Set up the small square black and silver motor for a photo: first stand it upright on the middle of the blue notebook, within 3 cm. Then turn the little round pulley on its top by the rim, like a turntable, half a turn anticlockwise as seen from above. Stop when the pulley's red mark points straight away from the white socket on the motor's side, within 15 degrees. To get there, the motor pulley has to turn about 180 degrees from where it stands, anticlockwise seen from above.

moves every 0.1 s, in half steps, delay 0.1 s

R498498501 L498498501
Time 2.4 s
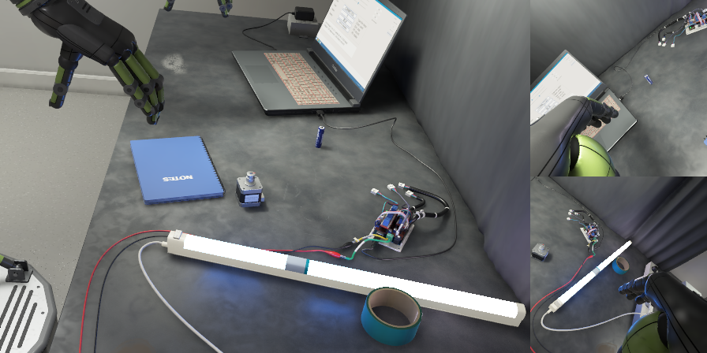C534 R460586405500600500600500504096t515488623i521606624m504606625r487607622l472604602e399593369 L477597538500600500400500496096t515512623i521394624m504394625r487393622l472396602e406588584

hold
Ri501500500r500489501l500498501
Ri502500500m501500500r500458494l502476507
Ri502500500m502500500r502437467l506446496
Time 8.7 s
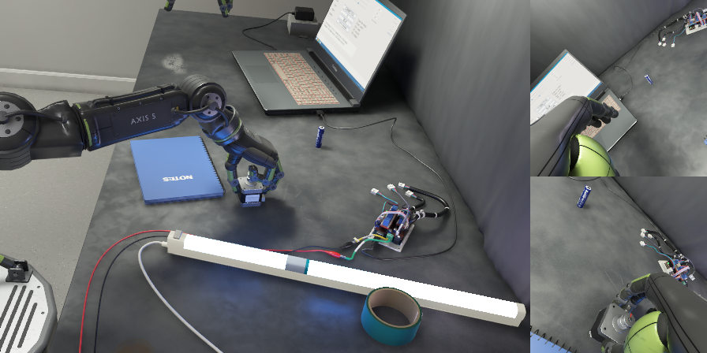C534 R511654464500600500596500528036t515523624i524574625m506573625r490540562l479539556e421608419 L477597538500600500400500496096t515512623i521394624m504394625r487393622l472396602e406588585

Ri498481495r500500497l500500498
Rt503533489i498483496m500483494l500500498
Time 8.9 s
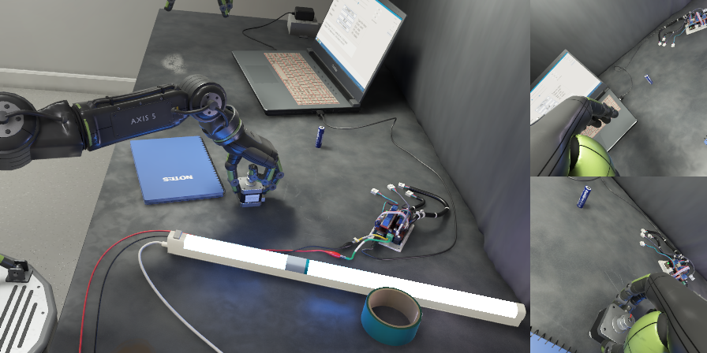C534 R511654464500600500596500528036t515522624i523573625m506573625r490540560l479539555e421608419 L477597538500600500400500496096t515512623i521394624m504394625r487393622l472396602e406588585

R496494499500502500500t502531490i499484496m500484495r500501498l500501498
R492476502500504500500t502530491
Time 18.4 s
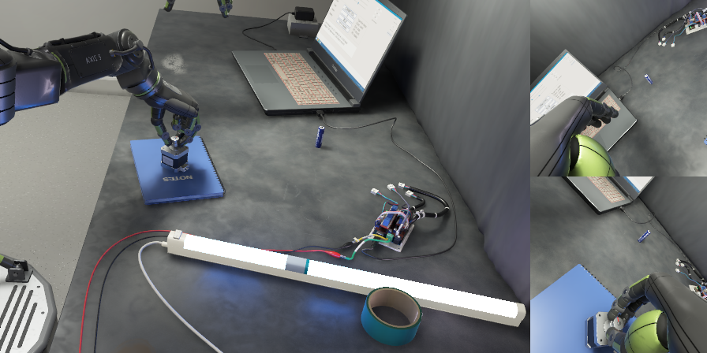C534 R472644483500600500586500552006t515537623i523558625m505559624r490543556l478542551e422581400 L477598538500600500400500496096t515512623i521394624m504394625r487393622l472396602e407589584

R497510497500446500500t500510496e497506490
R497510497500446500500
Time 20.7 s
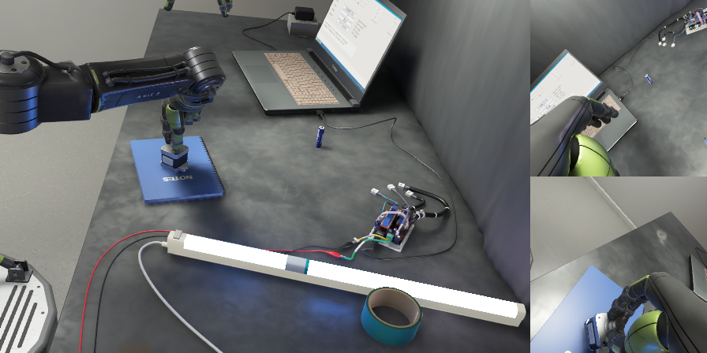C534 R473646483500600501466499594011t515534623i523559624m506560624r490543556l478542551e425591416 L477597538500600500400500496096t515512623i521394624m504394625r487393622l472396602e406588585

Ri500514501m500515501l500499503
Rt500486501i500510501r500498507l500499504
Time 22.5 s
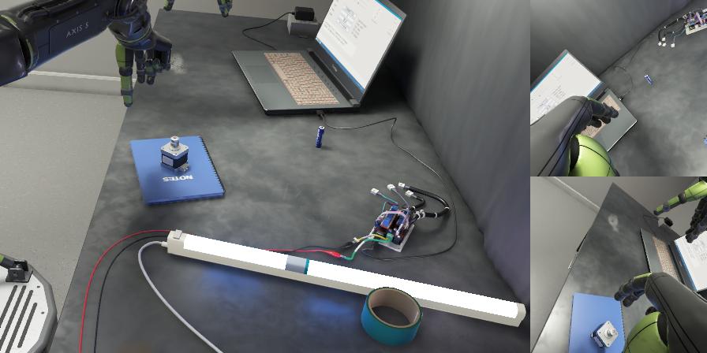C534 R457614475500600501518499598075t515502624i524592626m507592625r490540566l478539560e415572387 L477597538500600500400500496096t515512623i521394624m504394625r487393622l472396602e406588584

hold
hold
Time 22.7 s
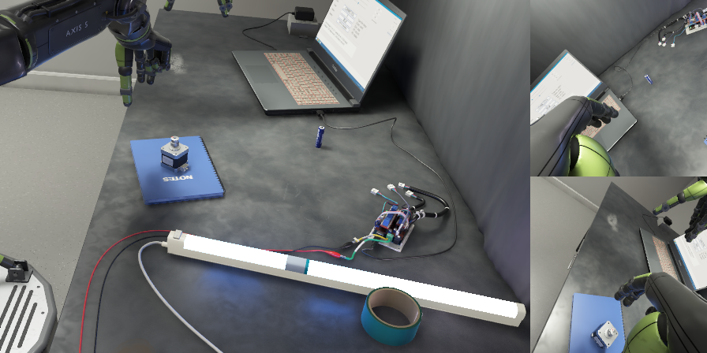C534 R457614475500600501518499598075t515502624i524592625m507592625r490540566l478539560e415572387 L477597538500600500400500496096t515512623i521394624m504394625r487393622l472396602e406588584

hold
hold
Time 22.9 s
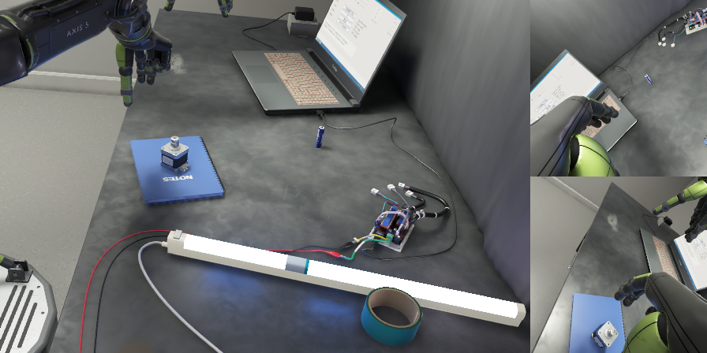C534 R457614475500600501518499598075t515502624i524592625m507592625r490540566l478539560e415573387 L477597538500600500400500496096t515512623i521394624m504394625r487393622l472396602e406588584

hold
hold
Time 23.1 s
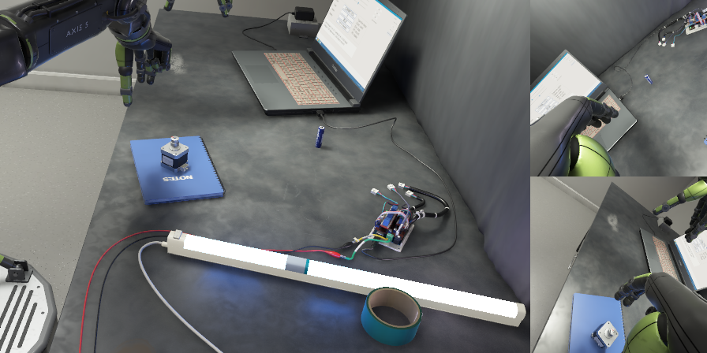C534 R457614475500600501518499598075t515502624i524592625m507592625r490540566l478539560e415573387 L477597538500600500400500496096t515512623i521394624m504394625r487393622l472396602e406588584

hold
hold
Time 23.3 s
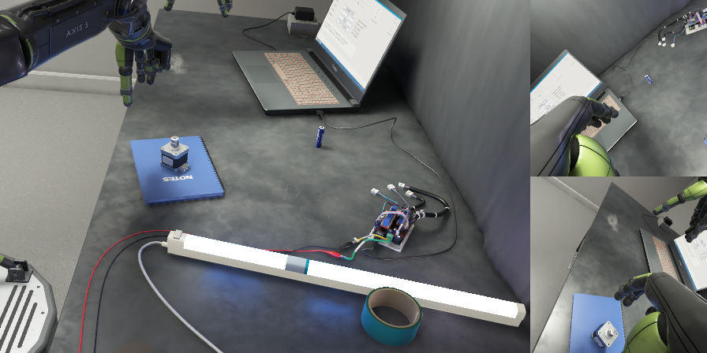C534 R457614475500600501518499598075t515502624i524592625m507592625r490540566l478539560e415573387 L477597538500600500400500496096t515512623i521394624m504394625r487393622l472396602e406588584

hold
hold
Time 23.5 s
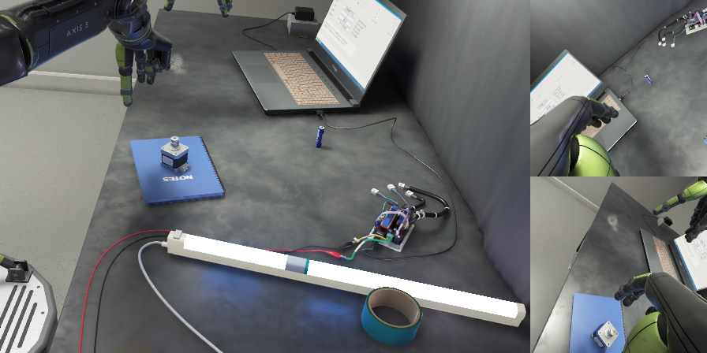C534 R457614475500600501518499598075t515502624i524592625m507592625r490540566l478539560e415573387 L477597538500600500400500496096t515512623i521394624m504394625r487393622l472396602e406588584

done
